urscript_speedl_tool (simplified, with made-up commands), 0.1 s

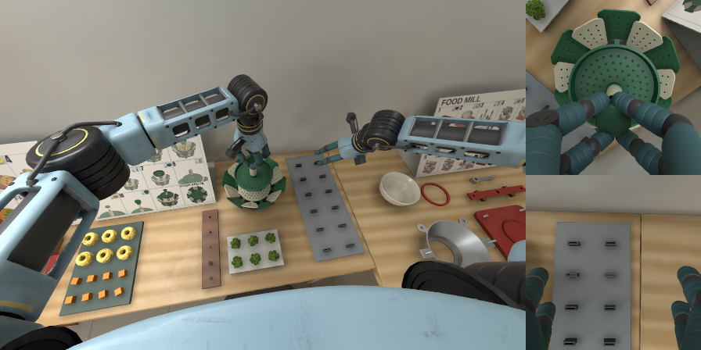R 247 523 414, -8 91 42, 98 0 19, 112, tips 18 -66 131, 19 65 131, -19 65 132, -19 -65 131. L -31 491 368, 1 100 -1, -83 1 55, 1, tips 20 6 129, 19 -11 130, -19 -6 129, -19 10 130. Base. Head -9 57. Camera 697, 0 84 54, 100 0 0

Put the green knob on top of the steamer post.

right: speedl(in_tool([0.000, 0.000, 0.000, 0.00, 0.00, 0.00]), a=5)
right: rq_move(0)
right: set_thumb([0.000, 0.000, 0.000])
right: set_index([0.000, 0.000, 0.000])
right: set_middle([0.000, 0.000, 0.000])
right: set_ring([0.000, 0.000, 0.000])
left: speedl(in_tool([0.006, 0.004, 0.002, -0.04, 0.02, 1.73]), a=5)
left: rq_move(255)
left: set_thumb([0.000, 0.000, 0.000])
left: set_index([0.000, 0.000, 0.000])
left: set_middle([0.000, 0.000, 0.000])
left: set_ring([0.000, 0.000, 0.000])
set_base([0.000, 0.000, 0.00])
set_head([0.00, 0.00])
